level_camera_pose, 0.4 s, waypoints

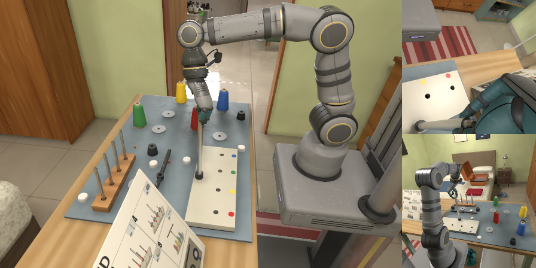R 12 397 615, -9 96 27, 32 28 -91, 5, tips 11 27 104, 13 51 106, 5 37 56. Base. Camera 662, 2 59 81, 100 -3 0
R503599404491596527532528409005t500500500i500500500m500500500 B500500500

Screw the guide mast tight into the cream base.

R502599404519596520434528430000t503513496i502485495m500500498
